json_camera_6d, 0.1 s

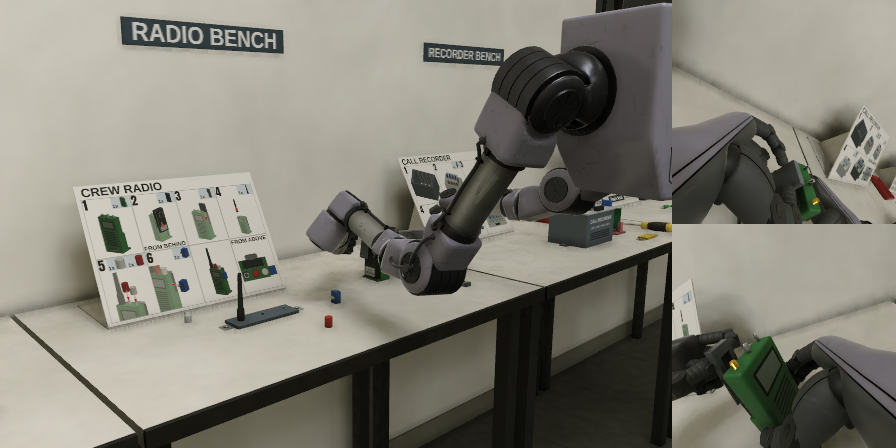R 109 90 1568, -70 59 -40, -59 -16 79, 54, tips 16 13 124, 24 82 125, 5 82 125, -12 43 55, -28 40 51. L 76 25 1534, 80 12 59, 60 0 -80, 12, tips 16 -27 109, 22 -63 109, 5 -45 63, -12 -43 55, -28 -40 51. Base. Camera 1229, -1 -98 -19
{"right": {"position": [0.109, 0.090, 1.568], "rotation": [-0.405, -0.790, -0.461, -0.590, -0.160, 0.792], "gripper": 0.054, "thumb": [0.016, 0.013, 0.124], "index": [0.024, 0.082, 0.125], "middle": [0.005, 0.082, 0.125], "ring": [-0.012, 0.043, 0.055], "little": [-0.028, 0.040, 0.051]}, "left": {"position": [0.076, 0.025, 1.534], "rotation": [0.099, -0.993, 0.070, 0.596, 0.003, -0.803], "gripper": 0.012, "thumb": [0.016, -0.027, 0.109], "index": [0.022, -0.063, 0.109], "middle": [0.005, -0.045, 0.063], "ring": [-0.012, -0.043, 0.055], "little": [-0.028, -0.040, 0.051]}, "base": [0.000, 0.000, 0.000]}

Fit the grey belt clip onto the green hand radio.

{"right": {"position": [0.109, 0.091, 1.567], "rotation": [-0.405, -0.789, -0.461, -0.590, -0.160, 0.791], "gripper": 0.039, "thumb": [0.017, 0.047, 0.116], "index": [0.024, 0.066, 0.123], "middle": [0.004, 0.064, 0.121], "ring": [-0.012, 0.043, 0.055], "little": [-0.028, 0.040, 0.051]}, "left": {"position": [0.077, 0.026, 1.535], "rotation": [0.083, -0.995, 0.062, 0.594, 0.000, -0.805], "gripper": 0.000, "thumb": [0.018, -0.036, 0.105], "index": [0.021, -0.054, 0.105], "middle": [0.005, -0.045, 0.063], "ring": [-0.012, -0.043, 0.055], "little": [-0.028, -0.040, 0.051]}, "base": [0.000, 0.000, 0.000]}
